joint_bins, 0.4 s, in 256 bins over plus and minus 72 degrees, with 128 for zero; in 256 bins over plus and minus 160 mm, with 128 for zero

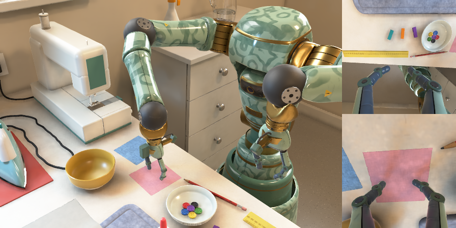R joints 113 19 -126 93 103 -59 -22, 433 -48 16, 0 0 -100, 3 100 0, 40, tips 0 -26 97, 0 25 97. L joints 141 58 -124 106 111 -88 131, 399 242 191, 0 0 -100, 0 -100 0, 26, tips 0 18 97, 0 -19 97. Torso joints 243. Camera 837 467 597, -57 -63 -53, -74 67 0

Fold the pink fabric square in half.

125 128 128 127 126 129 128 120 128 130 128 128 126 128 128 128 128 128 128 128 128 81 128 128 128 128 128 128 129
